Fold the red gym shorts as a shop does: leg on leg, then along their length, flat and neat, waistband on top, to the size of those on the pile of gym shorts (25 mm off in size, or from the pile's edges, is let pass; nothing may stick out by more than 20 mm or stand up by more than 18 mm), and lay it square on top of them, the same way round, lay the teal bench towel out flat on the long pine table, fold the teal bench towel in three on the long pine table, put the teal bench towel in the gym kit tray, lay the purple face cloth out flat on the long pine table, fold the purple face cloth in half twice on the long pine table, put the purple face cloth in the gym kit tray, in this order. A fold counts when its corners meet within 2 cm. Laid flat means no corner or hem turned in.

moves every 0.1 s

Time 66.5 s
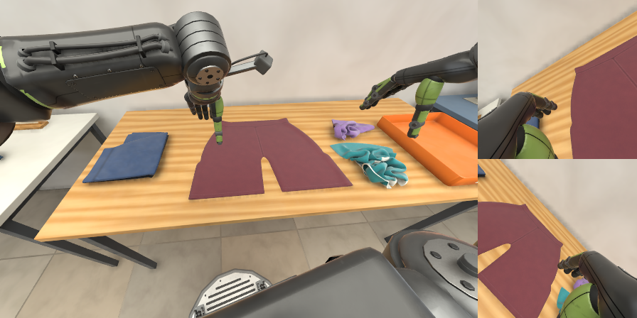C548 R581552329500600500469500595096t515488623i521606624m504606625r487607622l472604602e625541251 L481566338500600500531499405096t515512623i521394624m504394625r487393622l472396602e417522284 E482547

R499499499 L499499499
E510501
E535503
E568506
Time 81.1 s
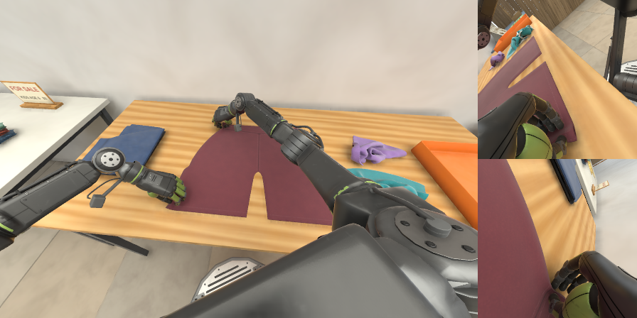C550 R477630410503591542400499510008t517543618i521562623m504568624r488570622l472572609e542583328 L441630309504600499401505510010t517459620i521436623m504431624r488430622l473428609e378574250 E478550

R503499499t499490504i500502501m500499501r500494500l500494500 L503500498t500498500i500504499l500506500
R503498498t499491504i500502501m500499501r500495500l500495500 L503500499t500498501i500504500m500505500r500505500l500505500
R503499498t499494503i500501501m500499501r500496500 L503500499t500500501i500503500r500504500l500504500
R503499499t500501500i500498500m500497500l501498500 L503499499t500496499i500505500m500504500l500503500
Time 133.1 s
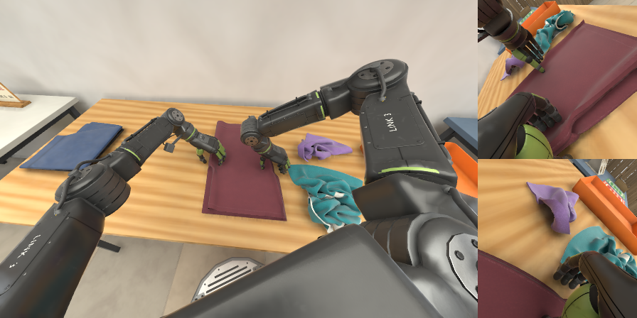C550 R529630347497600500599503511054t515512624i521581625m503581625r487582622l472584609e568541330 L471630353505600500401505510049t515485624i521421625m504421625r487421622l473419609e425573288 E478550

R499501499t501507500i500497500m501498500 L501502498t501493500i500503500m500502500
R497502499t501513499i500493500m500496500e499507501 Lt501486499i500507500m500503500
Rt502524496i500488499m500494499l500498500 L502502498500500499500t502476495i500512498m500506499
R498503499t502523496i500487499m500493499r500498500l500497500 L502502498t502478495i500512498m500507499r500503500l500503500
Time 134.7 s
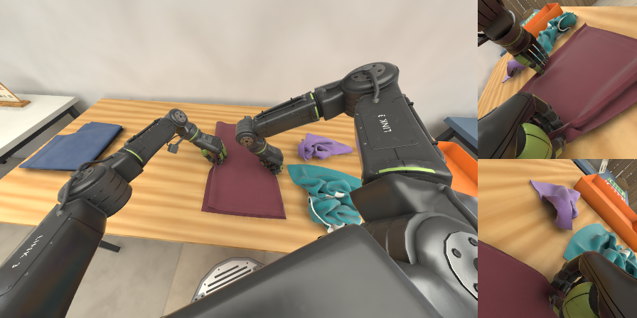C550 R525630346496600500599504510000t517545619i521559623m504561623r487561622l472562609e565543331 L474629352508600500401508510001t516457620i520441624m504440623r487440622l472438609e426574287 E478550

R496500498t501515493i499488496m500494498r500498500l500498500 L502502498500500499500i500512496m500505499r500503500
R496500498t501516493i499487496r500498500l500498500 L502502498t502481490i500514495m500505498l500503500
Rt502516492i500485495m501494498r500498500l500498500 L502502498t502480490i500515495m500506498r500503500l500502500
R497501499t502517492r500498500l500498500 L502502498l500502500
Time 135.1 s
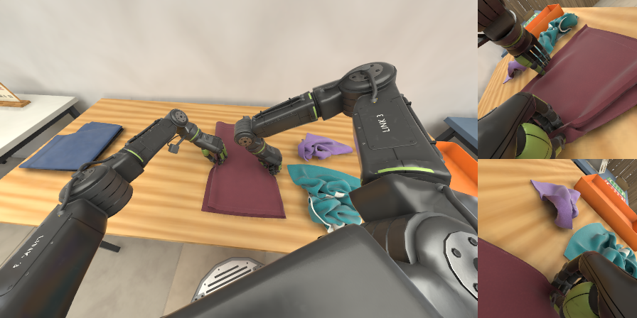C550 R524630346496600500599504511000t517547620i521560624m504559623r487558622l472560609e565543331 L475629352509600500401509510000t517456620i521441624m504442623r487443622l472441609e426574287 E478550

Rt502517491i499484494m501493498r500498500l500498500 Lt502480490
R498501499r500498500l500498500 Lt502479489i499516494m501506498r500501500l500502500
Rt502518491i499484494m500493498r500498500 L500502498t502478489r500501500
Rm500493498l500499500
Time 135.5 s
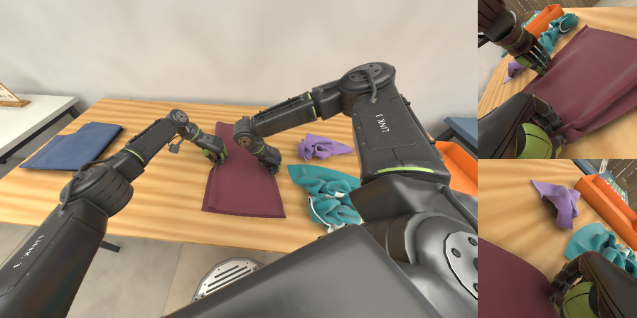C550 R524630346496600500599504511000t517547620i521559624m504559624r487556622l472558609e564543331 L476629352509600500401509510000t517456621i522441624m504443624r487445622l472443609e427574288 E478550

Ri500483494l500499500 Lm500506498r500501500
Rt502519490m500493497r500499500l500499500 Li498517494l500501500
Rm500492497r500499500l500499500 Lr500501500
Ri498482493r500498500l500499500 Lm501507497
Rt502520489l500499500 Lt503476488i500517493r500502500l500501500
Rl500499500
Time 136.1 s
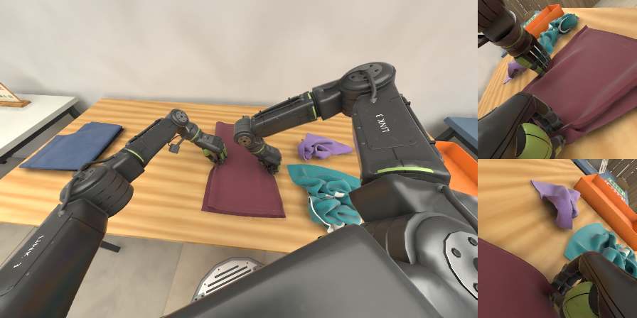C550 R524630347496600500599504511000t516546620i520558625m503557624r487554622l472556609e564543331 L476629352509600500401509510000t517456621i521442625m505444624r487446622l472444609e427574288 E478550

Rt502521489l500499500
Ri500482493 Li498518493m500507497
R499501498499500501500r500499500
Rm501492497 Lm500508497
R499497499l500499500 L499499498l501501500
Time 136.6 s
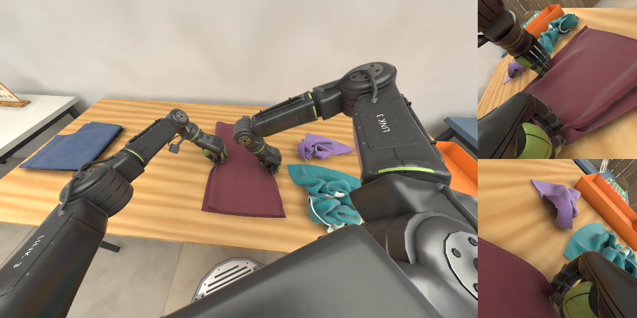C550 R524630346495600500599505511000t517546621i521559625m504557624r487553622l472555609e565543331 L476629352509600500401509510000t516456621i520442625m504444624r487447622l472445609e426574288 E478550

R500493499500499500500t502522489i499481493 L499494498
R500488499r500499500 L499489498500500501500t503475488r500501500
R501484498 L498485498i500519492l500501500
R501482497500499500500t502523488i497481492m501492497r500499500l500499500 L498483498500500501500t503475487e496486502
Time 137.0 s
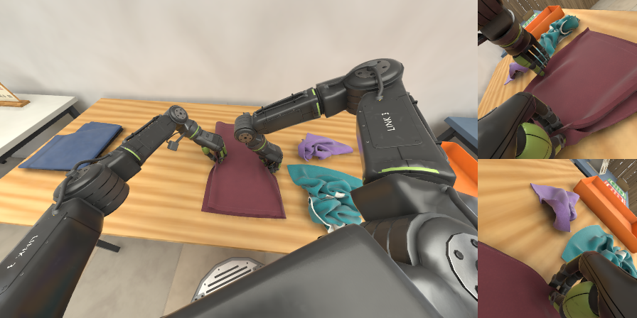C551 R524626346495600500599505511000t518546621i523558626m504556624r487552622l472554609e566541330 L475625352508600500401508510000t516456622i519441626m504444625r487448622l473446609e425572287 E478550

R501483498500499499500r500499500 L499483498500500501500i501520492m500509496e496483503
R502483499500499499500i497480492l500499500 L499482499500500502500
R502483499500499499500t502523487m500492496r500499500l500499500 L498482498r500501500
R501483499 L498483498501500501500t502475487l500501500
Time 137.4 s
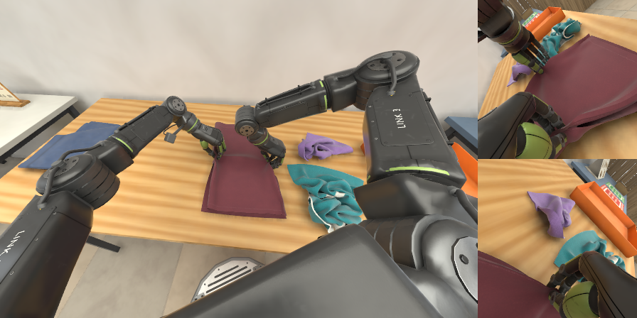C551 R525618346496600500599504513000t518546621i527556626m504555625r487551622l472553609e568537329 L475618352505600500401505510000t518456622i522441626m504445624r487448622l473446609e422566288 E478550

R501484498500499499500t502524487i493482492m500492496r500499500l500499500 L498485498
R501485498e503490497 L499486498500500501500
R501488499 L499488498t501474487
R500493499t504523488i496481492m501491496r500499500l500499500 L500493498m501507497
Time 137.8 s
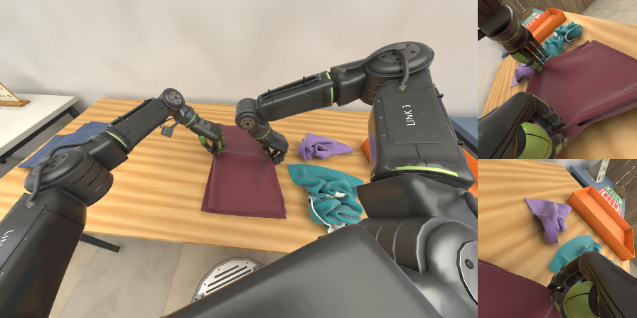C551 R526613346497600500599503514000t515548621i523557626m503555625r487551622l472552609e569534328 L475613352504600500401504510000t518455622i522441626m504446624r487449622l472447609e421563288 E478550

L499497499i497521491r500501500
Lt501474486l500501500
hold
Rt504524487
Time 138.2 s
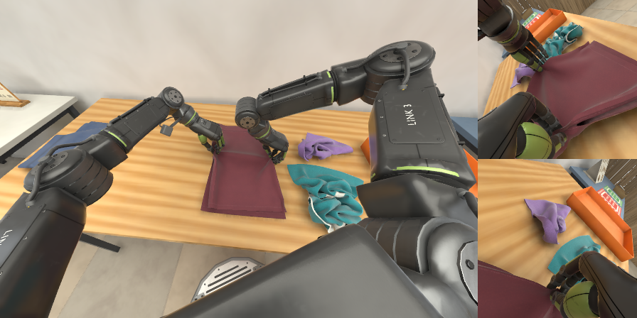C551 R526612346497600500599503514000t515548622i524557626m503555625r487550622l472551609e569533327 L474612352504600500401504510000t517455622i516440626m504447624r487450622l472448609e421563288 E478550

hold
L499498498
hold
L499498498
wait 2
R496502499500499500500 L499502498
R493506499501498499500 L499506498
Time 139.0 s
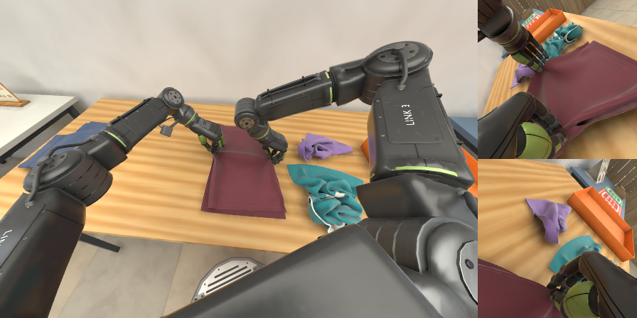C551 R525613346497600500599503515000t515548622i524557626m503556625r487550622l472551609e569534328 L474613351504600500401504510000t517455622i516440626m504447624r487450622l472448609e421563288 E478550

R491508499501498498500 L500510498
R490510499500498498500 L500511499
R490511499500497499500 L500512499
R491513498501497499500 L500512498
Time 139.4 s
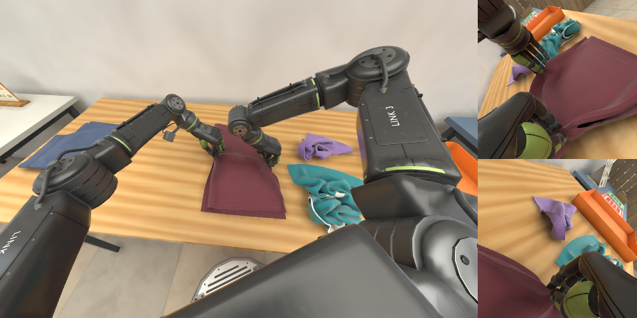C551 R521618346499600500598501519000t515548622i524557626m503556625r487550622l472551609e563536330 L474618351504600500401504510000t517455622i516440626m504447624r487450622l472448609e422566288 E478550

R491513498501498498500r500499500 L501513498
R492514498501499497500 L500513498
R493514499501499497500 L500512498
R494514498 L500511498
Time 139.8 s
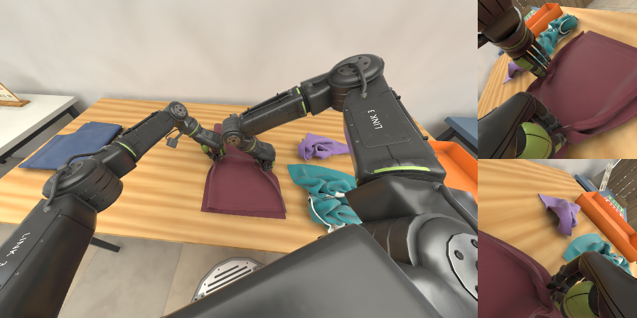C551 R518625346503600501598497521000t515548622i524557626m503555625r487549622l472551609e557540332 L475624351504600500401504510000t517455622i516440626m504447624r487450622l472448609e423569288 E478550

R495511498500499498500 L500510499
R496509498500499498500 L500508499
R498505499 L500505498
hold
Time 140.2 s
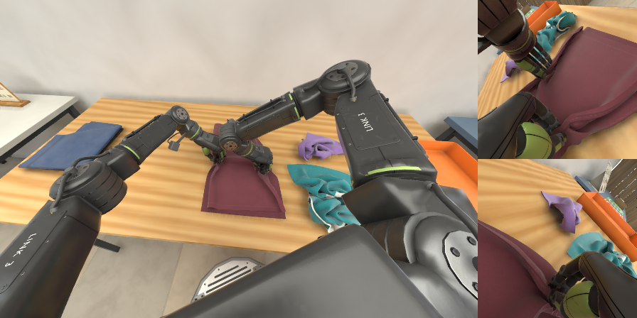C550 R517628346505600501598495521000t515548622i524557626m503556625r487549622l472551609e554543333 L475627352504600500401504510000t517455622i516440626m504447624r487450622l472448609e425571288 E478550

hold
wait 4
R502499499501500497500t504522488
R505499500502500495500t502512494i496487495m501495498r500504500l500503500
R506499501501500494500t500495500i497498498m501501499r500510500l500506500
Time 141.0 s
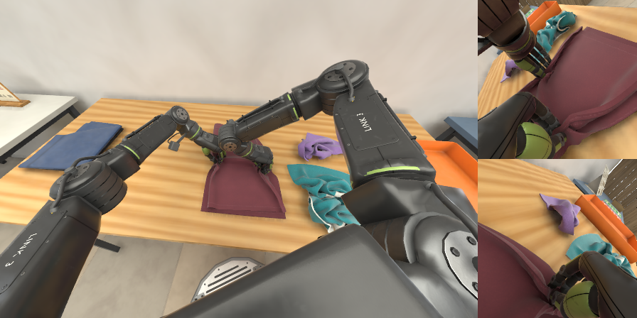C550 R518628346509600502597491521000t515548622i524557626m503555625r487549622l472552609e552543333 L475627352504600500401504510000t517455622i516440626m504447624r487450622l472448609e425571288 E478550

R505499500501500494500t500486503i497503499m501505500r500510500l500510500e492497500
R505499500501500496500t500481503i498507499m501509500r500513500l500511500e494498500 Le501496501
R504498500t501483503m500507501r500507500l500507500
R504498500500500499500t500481501i500508500m500508500r500508500l500508500
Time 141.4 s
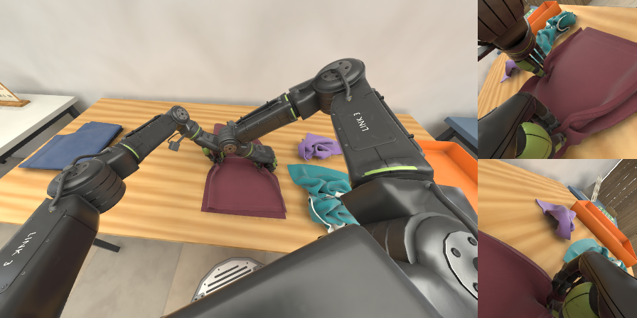C550 R520628346514599503597486521015t515533624i521563625m504563625r487563622l472563609e551542333 L475627352504600500401504510000t517455622i516440626m504447624r487450622l472448609e424570288 E478550

R503499499500500499500t501485500m500504500r500505500l500506500
R503499499t500483500i500506500m500506500r500507500l500508500
R503500500t500485500i500505500m500505500r500506500l500507500
R503500500500500501500t500485500i500506500m500506500r500507500l500507500
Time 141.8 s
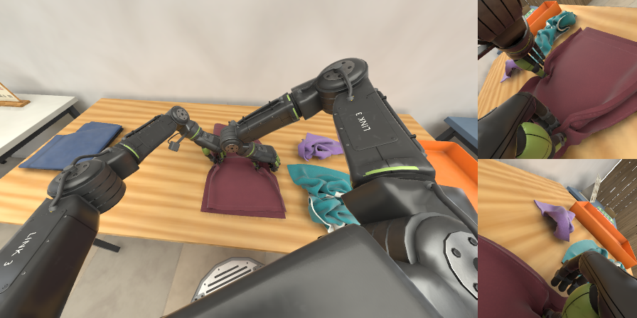C550 R522628347515599503597485521036t515519624i521570625m504570625r487570622l472572609e552542333 L475627352504600500401504510000t517455622i516440626m504447624r487450622l472448609e424570288 E478550

R504500500500500502500t501485499i500507500m500507500r500507500l500507500
R503500499i500506500m500506500r500506500l500506500
R502500499500500502500t501491500
R501501500499500505500t500495501
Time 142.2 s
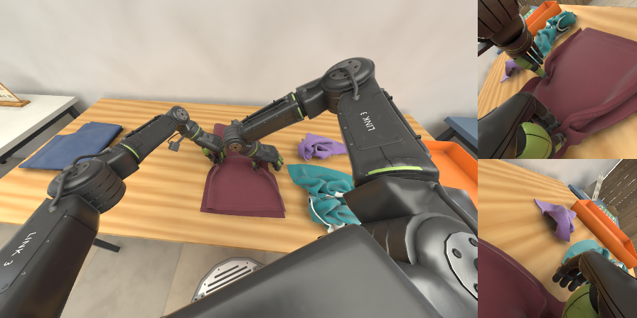C550 R524628347512599503597488521053t516509623i521577625m504577625r487577622l472579609e555542332 L475627352504600500401504510000t517455622i516440626m504447624r487450622l472448609e424570288 E478550

R501502500498500508500t500498501
R501504499498500509500t500500501
R500506499498500509500t500501501
R500504499499500506500t500502501
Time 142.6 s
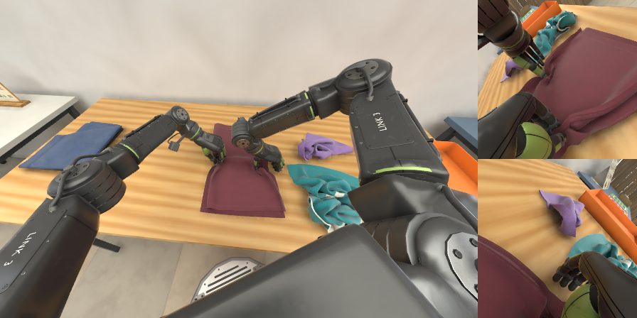C550 R524629347499600500598501521052t515510624i521577625m504577625r487578622l472580609e563542331 L475627352504600500401504510000t517455622i516440626m504447624r487450622l472448609e424570288 E478550

Rt500502501
Rt500503500
Rt500504500
Rt500505500i500498500m500498500r500498500l500498500
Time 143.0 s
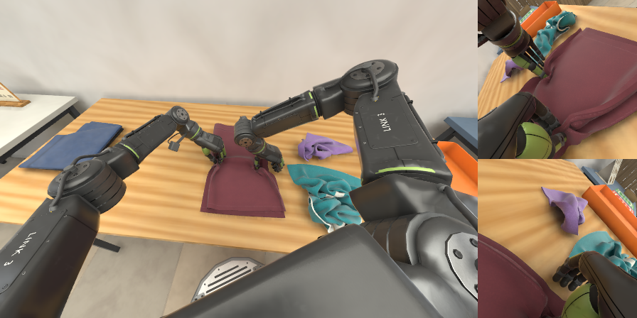C550 R524629347497600500598503521050t515512624i521577625m504577625r487578622l472580609e564542331 L475627352504600500401504510000t517455622i516440626m504447624r487450622l472448609e424570288 E478550

R499503498t500506500
R498503498i500497500m500497500r500497500l500497500
R498503498t500506500
R498503498500500499500t500505500i500497500m500497500r500497500l500497500
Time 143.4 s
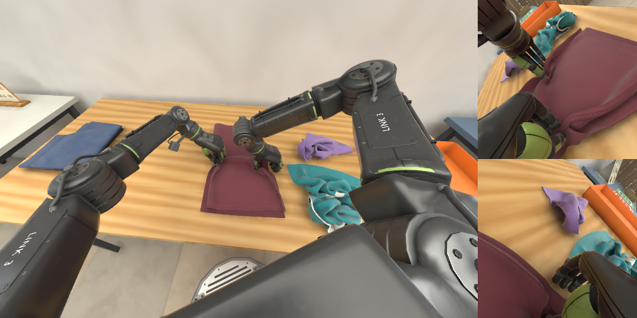C550 R523629347496600500598504521044t515515624i521574625m504574625r487575622l472577609e564542331 L475627352504600500401504510000t517455622i516440626m504447624r487450622l472448609e425570288 E478550

R498503498t500505500r500497500
R498503498t501505500i500496500m500496500r500496500l500496500
Rt501505500
R498503498500500499500t501505500i500496500m500497500r500497500l500496500
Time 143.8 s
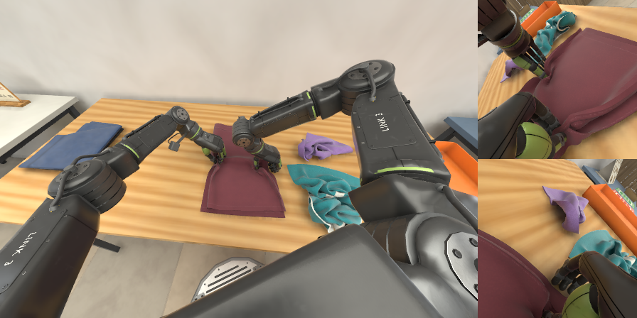C550 R522629347496600500598504521037t515518624i521570625m504570625r487571622l472573609e563542331 L475627352504600500401504510000t517455622i516440626m504447624r487450622l472448609e425570288 E478550

R498503498t501505500i500498500m500499500r500495500l500495500
R498503498t501514498i500494499m500497499r500494500l500495500
R498503498500500499500t500505500i500498500m500497500r500498500l500498500
R498503498t500501500i500497500m500496500r500498500l500498500
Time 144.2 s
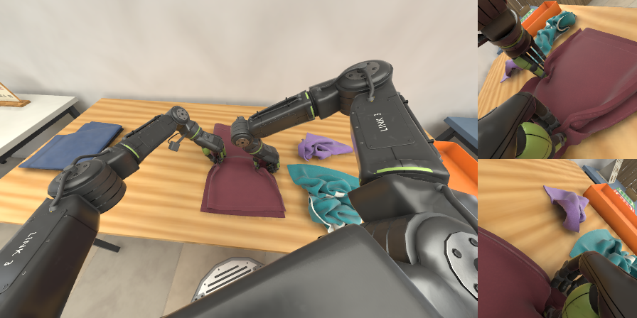C550 R521629347496600500598504521026t515525624i521566625m504567625r487566622l472568609e563542332 L475627352504600500401504510000t517455622i516440626m504447624r487450622l472448609e425570288 E478550

R499503498t501510498i500495499m500497500r500497500l500496500
R499503498t503523494i499488497m500494498r500495500
R498503498500500500500t504532489i499484495m500492497l500496500
R498503498t503527489i499486495m500492497r500496500l500497500
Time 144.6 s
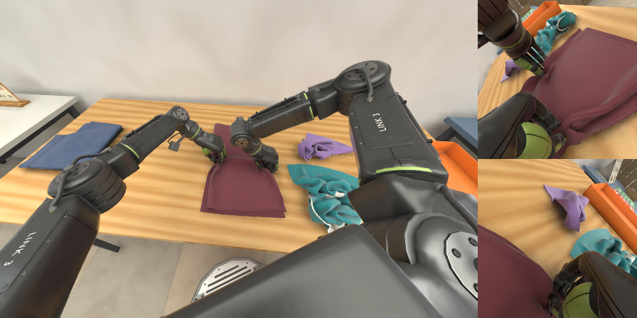C550 R520630347496600500598504521001t517543619i520558623m504561623r487562622l472564609e562543332 L475627352504600500401504510000t517455622i516440626m504447624r487450622l472448609e425570288 E478550

R497501498t502517492i500489496m500493498r500496500l500496500
R496501498t502515493i500488496r500496500l501496500
Ri500487496m500495499r500496500
R496501498t501515493i499486495m500495499r500497500l500497500
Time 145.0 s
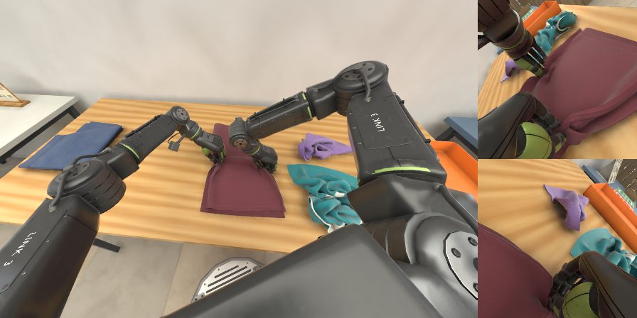C550 R520630346496600500598504521000t517545619i521558624m504558623r487558622l473560609e561543332 L475627352504600500401504510000t517455622i516440626m504447624r487450622l472448609e424570288 E478550

Rt501515493i499485495m501494499r500497500l500497500
R496501498t501516493i499484495r500497499l500497500
R496501498499500501500t502517492i499484494m501494498r500497499l500497500
Rt502518492i499483494m500494498r500497499
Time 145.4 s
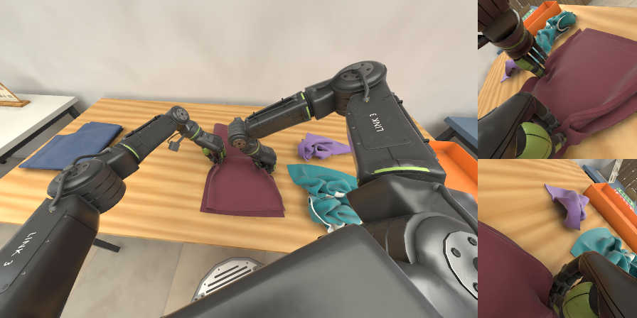C550 R519630346496600499598504521000t517546620i521558625m505555623r487555622l472556609e560543332 L475627352504600500401504510000t517455622i516440626m504447624r487450622l472448609e424570288 E478550

Rt502519491i499482493m500493498r500497500l500497500
Rr500497500
Rt502520490i498481492m500493497r500497500l500498500
Rm500493497l500498500
Rr501497500
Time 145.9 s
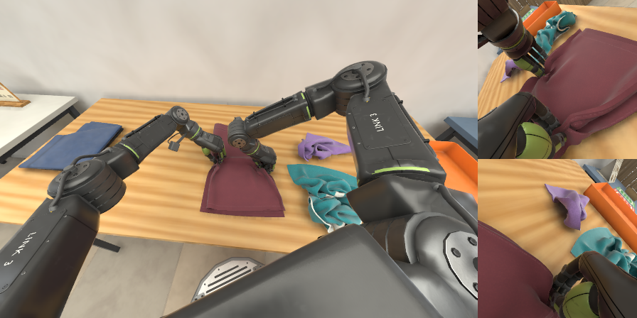C550 R518630346496600499598504521000t517546620i520557625m504554624r487552622l472553609e560543332 L475627352504600500401504510000t517455622i516440626m504447624r487450622l472448609e424570288 E478550

Rt502520490i499480492
Rm501493497
Rt503521489
Ri499479492m500492497l500499500
Rt502522489r500498499
R498501499i499479491 L499499499
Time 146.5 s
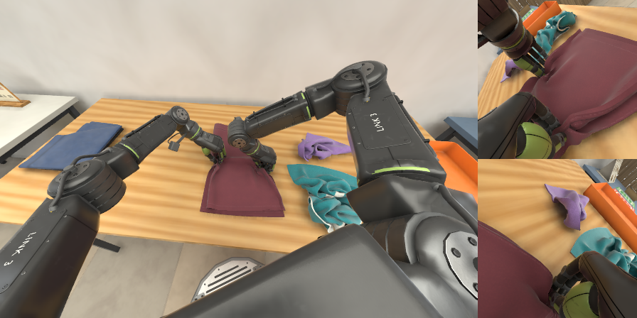C550 R519629346496600499598504521000t517545621i521556626m504553624r488550622l472552609e560543332 L475627352504600500401504510000t517455622i516440626m504447624r487450622l472448609e424570288 E478550

R499499499t502523488m501492496r500498500l500498500 L499497499
R500495498500500500500t503524488i499478491r500498500 L499493499
R501491497 L499490499
R502488498e501490498 L499489498
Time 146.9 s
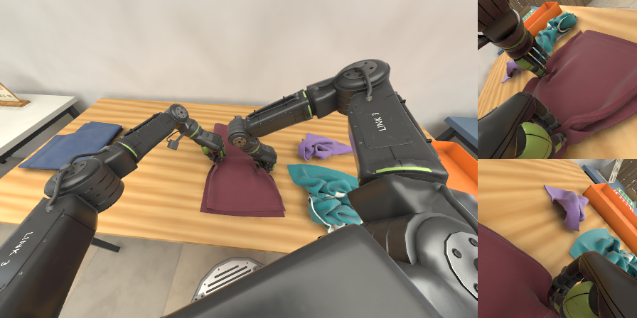C551 R519628346496600499598504521000t517547621i522556626m504552624r488549622l472550610e561542331 L475625351504600500401504510000t517455622i516440626m504447624r487450622l472448609e424569288 E478550

R502486499501500499500m501492496r500498500l500499500e502489498 L499488498
R502485499t502523487 L499487498
R503485499500500499500m501492496 L499486499
R504485498 L499487499
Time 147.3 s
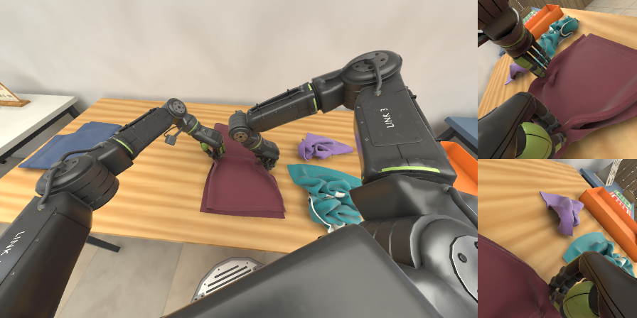C551 R520622346497600500598503521000t517547621i524556627m504552624r488547622l472549610e563538330 L474620351504600500401504510000t517455622i516440626m504447624r487450622l472448609e422567288 E478550

R504484498 L500487498
R505484499 L500486498
R505485499 L499486498
R505486498 L499487499
